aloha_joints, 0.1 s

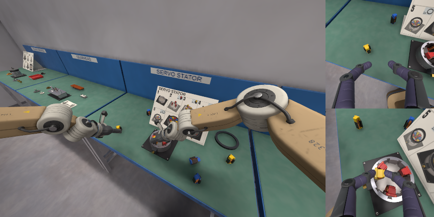R joints 96 -1 -127 81 -25 -17 -138, 514 32 96, 49 41 -77, 64 -77 0, 17, tips 0 -17 144, 0 17 145. L joints 99 45 -116 109 -41 -33 -135, 526 259 150, 65 -11 -75, -17 -99 0, 38, tips 0 28 146, 0 -27 146. Torso joints 550. Base. Head -1 37. Camera 107 0 614, 80 -2 -60, -2 -100 0
[1.731, 0.779, -2.029, 1.908, -0.716, -0.569, -2.362, 0.30, 0.000, 0.028, 0.146, 0.000, -0.027, 0.146, 1.669, -0.020, -2.221, 1.411, -0.434, -0.303, -2.412, 0.13, 0.000, -0.017, 0.144, 0.000, 0.017, 0.145, 0.550, 0.000, 0.000, 0.000, -0.023, 0.640]

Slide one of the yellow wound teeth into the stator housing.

[1.731, 0.780, -2.029, 1.908, -0.716, -0.569, -2.362, 0.31, 0.000, 0.028, 0.146, 0.000, -0.028, 0.146, 1.654, -0.024, -2.227, 1.401, -0.423, -0.307, -2.420, 0.02, 0.000, 0.013, 0.128, 0.000, -0.025, 0.118, 0.550, 0.000, 0.000, 0.000, -0.023, 0.640]
